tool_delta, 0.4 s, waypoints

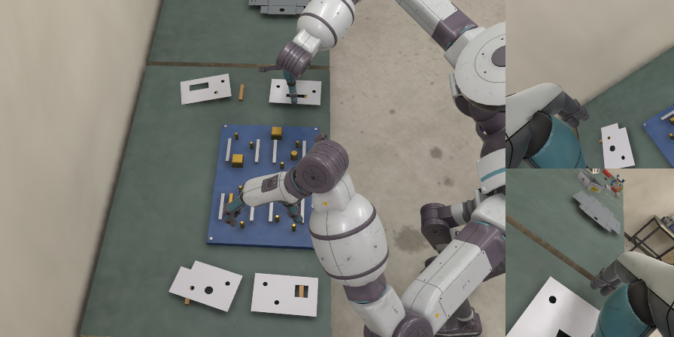R 92 1445 1433, 10 99 2, 12 -3 99, 119, tips 21 -14 152, 30 130 154, 6 130 155. L -13 1152 728, 0 100 0, 100 0 -7, 119, tips 21 14 152, 30 -130 154, 6 -130 154. Base. Camera 2342, -3 80 60, 100 4 0

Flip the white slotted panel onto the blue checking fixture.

R506490530501501499500t500500500 L500500500 B500500500
